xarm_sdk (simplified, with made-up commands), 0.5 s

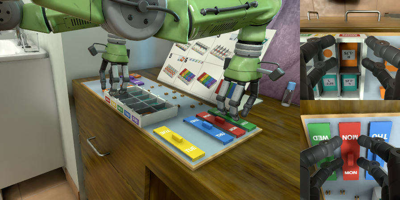R 577 -274 69, 0 0 -100, -100 0 0, 20, tips 18 -18 147, 18 18 147, -18 18 146, -18 -18 146. L 397 74 59, -12 1 -99, 3 100 0, 42, tips 18 29 147, 18 -29 147, -18 -27 146, -18 27 146. Base. Camera 81 -541 309, 57 73 -39, 80 -60 4
right.set_servo_cartesian([576.6, -274.2, 68.9, 179.9, 0.0, -90.0])
right.set_gripper_position(136)
right.move_thumb(18.4, -17.7, 146.5)
right.move_index(18.4, 18.5, 146.9)
right.move_middle(-18.4, 17.8, 146.4)
right.move_ring(-18.4, -18.1, 146.2)
left.set_servo_cartesian([397.3, 73.7, 58.6, 179.9, -7.1, 178.4])
left.set_gripper_position(284)
left.move_thumb(18.5, 29.2, 146.5)
left.move_index(18.4, -29.0, 146.7)
left.move_middle(-18.4, -26.8, 145.7)
left.move_ring(-18.4, 26.8, 146.1)
base.move(0.0, 0.0, 0.0)

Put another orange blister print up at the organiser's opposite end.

right.set_servo_cartesian([576.8, -274.4, 68.7, 179.9, 0.0, -90.0])
right.set_gripper_position(135)
right.move_thumb(18.4, -17.0, 146.2)
right.move_index(18.4, 18.6, 146.8)
right.move_middle(-18.4, 18.1, 146.5)
right.move_ring(-18.4, -18.4, 146.3)
left.set_servo_cartesian([397.5, 74.4, 68.7, 178.9, -6.3, 187.0])
left.move_thumb(18.5, 29.0, 146.5)
left.move_index(18.4, -28.8, 146.8)
left.move_middle(-18.4, -28.8, 146.0)
left.move_ring(-18.4, 29.0, 146.4)
base.move(0.0, 0.1, 0.0)
